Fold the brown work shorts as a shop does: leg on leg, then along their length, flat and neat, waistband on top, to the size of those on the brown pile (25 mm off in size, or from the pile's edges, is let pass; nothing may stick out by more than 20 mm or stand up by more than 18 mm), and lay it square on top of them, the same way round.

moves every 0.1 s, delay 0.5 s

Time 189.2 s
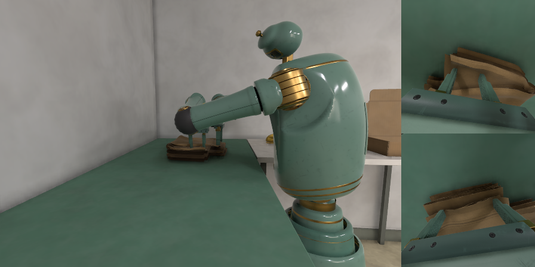C507 R528550552500600500480500402110e585483596 L499550516504598517402500520049e492511435

R481495507 L500503499
R481498506
R483500505 L500502500
R485501505
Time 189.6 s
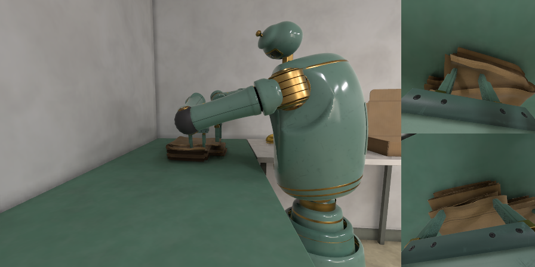C507 R525545553501600501480501402110e583481595 L499550516504598517402500520049e492511435

R486502505
R487503504
R490503502
R495501501
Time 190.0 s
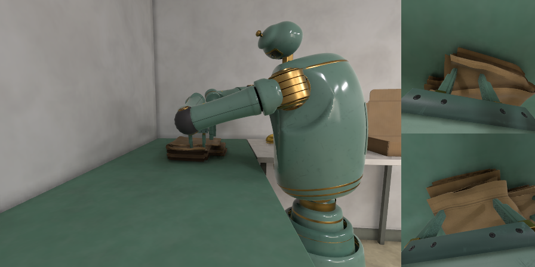C507 R519544556501600501480501402110e580480593 L499550515504598517402500520049e492511435

hold
hold
R500500500
hold
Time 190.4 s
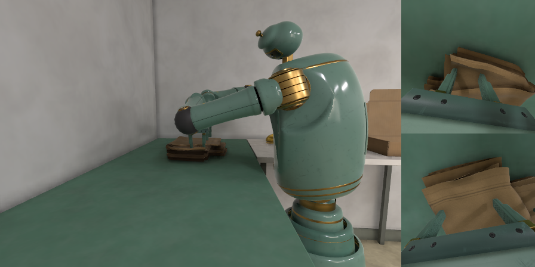C507 R512545558501600501480501402110e575480591 L499550516504598517402500520049e492511435

R499500500
R499500500
hold
R500500500
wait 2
R500502500
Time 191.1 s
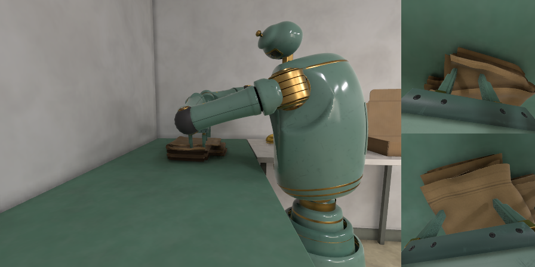C507 R512545558501600501480501402110e575480591 L499550516504598517402500520049e492511436

R500504499
R499505498
R499506498499500501500
R500506499
R500504499
R500502499
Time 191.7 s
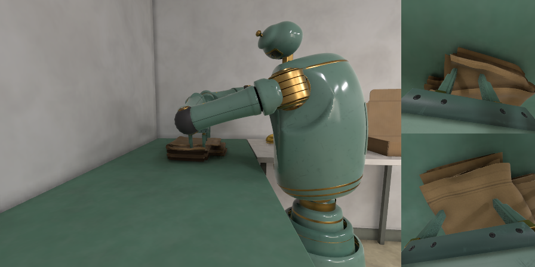C507 R512546558501600501480501402110e575481591 L499550516504598517402500520049e492511436

hold
hold
hold
R500501500
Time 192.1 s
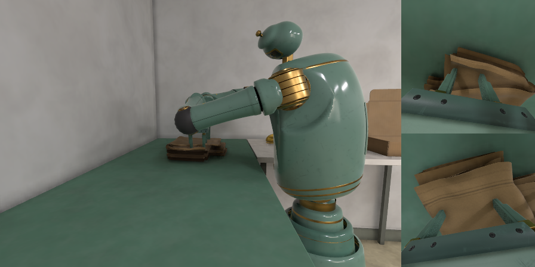C507 R511548558500600500480500402110e574482591 L499550516504598517402500520049e492511435

R500502500
R500503500
R500503499
R500503500
R500503500
hold
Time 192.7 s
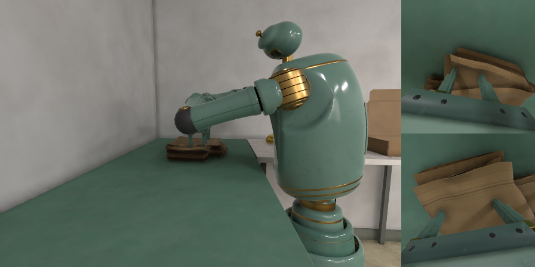C507 R511549558500600500480500402110e574483591 L499550516504598517402500520049e492511436

hold
R500503500
hold
hold
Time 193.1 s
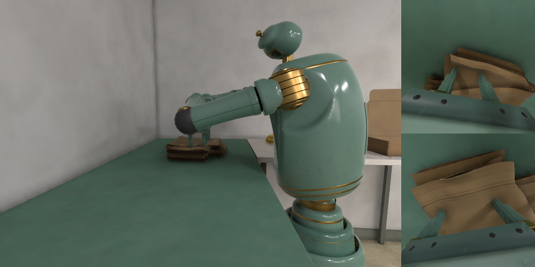C507 R511550558500600500480500402110e574483591 L499550516504598517402500520049e492511436

hold
R501502500
hold
R502503499
R503503499
R504503499
R505503499
R506503499
R507503499
R507503499
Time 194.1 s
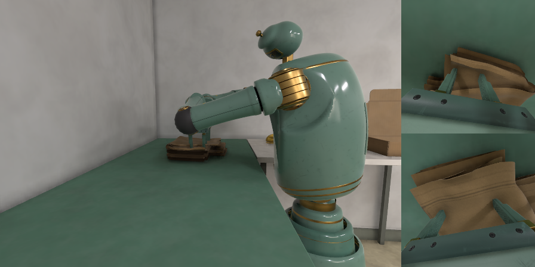C507 R511550557500600500480500402110e575483591 L499550516504598517402500520049e492511435

R506503499
R506503499
R506503499
R506503499
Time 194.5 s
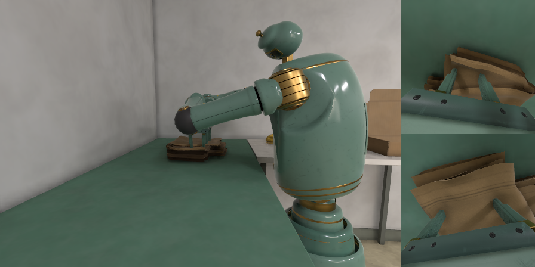C507 R513550557499600500480500402110e576483592 L499550515504598517402500520049e492511435

R506503499
R506503499
hold
R504503500
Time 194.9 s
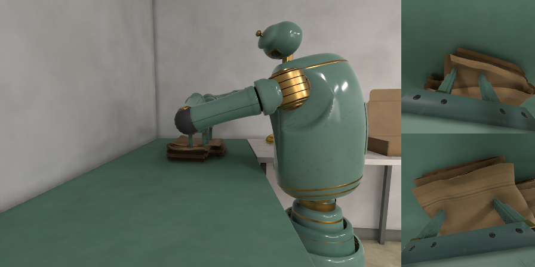C507 R514550557499600500480500402110e577483592 L499550515504598517402500520049e492511435

hold
hold
hold
L499496500499498500500
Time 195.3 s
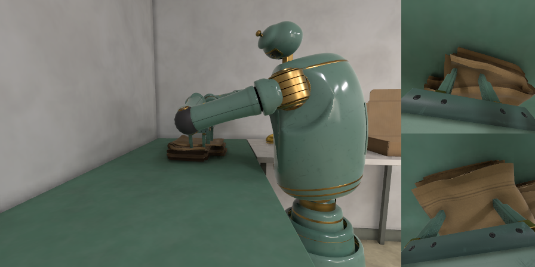C507 R516550556499600500480500402110e578483593 L499550516504598517402500520049e492511436

L498491500498495500500
L498487500498493501500
L498486500498492501504
L497487501499491500500
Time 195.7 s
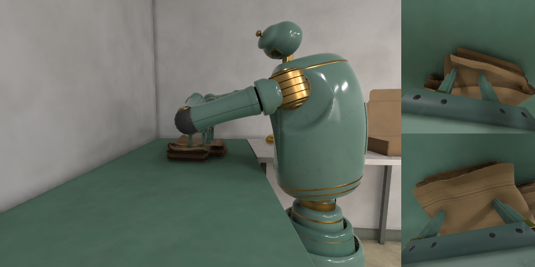C507 R516550556499600500480500402110e578483593 L499550515504598517402500520049e492511436

L496491502499491500500
L494493502499490500500
L493493502499489500500
L492493503499489500500
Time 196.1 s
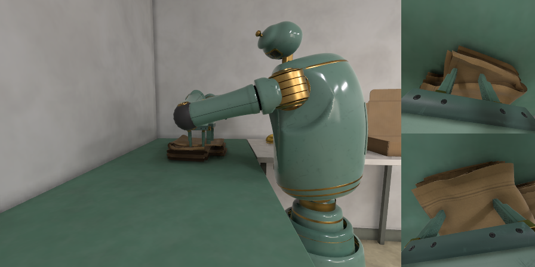C507 R516550556499600500480500402110e578483593 L498546515502599515401500512049e491507436

L491494505499488500504
L490495506500488500500
L489495506500487500500
L487495506499486500500
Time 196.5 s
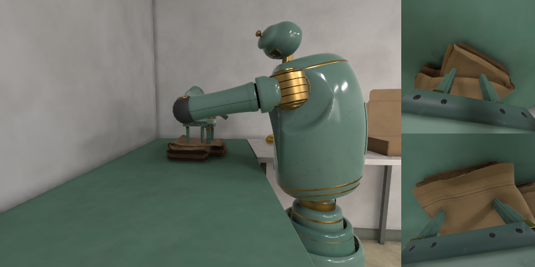C507 R516550556499600500480500402110e578483593 L496542516500599513400500495053e490501438

L487495507499486500500
L487496507500486500500
L488497507500486500506
L488498507499485500500
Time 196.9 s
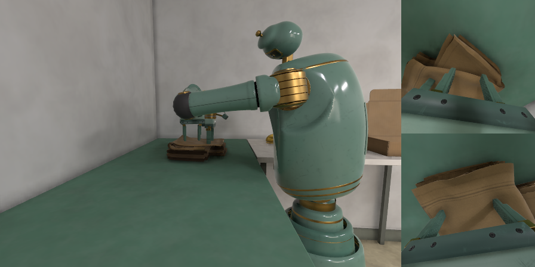C507 R516550556499600500480500402110e578483593 L491540519498599512403500477057e490497441

L488498507499485500500
L489498507500485501500
L490499507501485501500
L490500508501485501500
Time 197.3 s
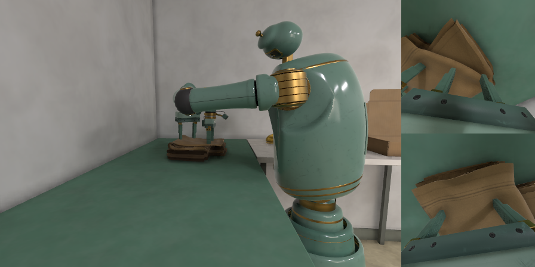C507 R516550556499600500480500402110e578483593 L485539522496599510410501457063e492494445

L491500508501485501500
L492499508500485501500
L492500508500486501505
L492501508501486501500
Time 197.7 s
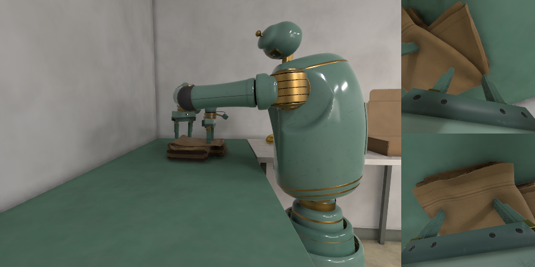C507 R516550556499600500480500402110e578483593 L480538525494599508422500437063e493492449

L493501508501486501503
L493500507501486501500
L493500506500487501500
L493501506500488501500
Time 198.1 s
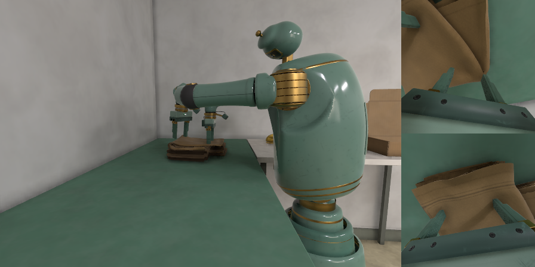C507 R516550556499600500480500402110e578483593 L477539529491599506438499422063e496490454

L494502505501488501503
L494502504501488501500
L494502503500489501500
L494502502500490501500
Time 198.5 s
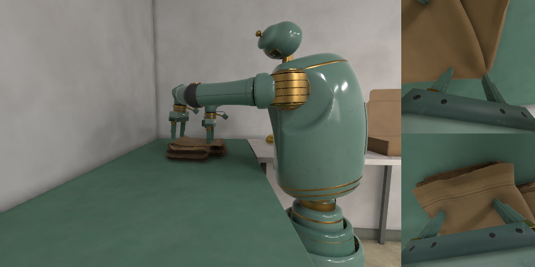C507 R516550556499600500480500402110e578483593 L473539532489599505455500411066e500489460

L494503502501491501500
L494510501
L496517501
L496519501
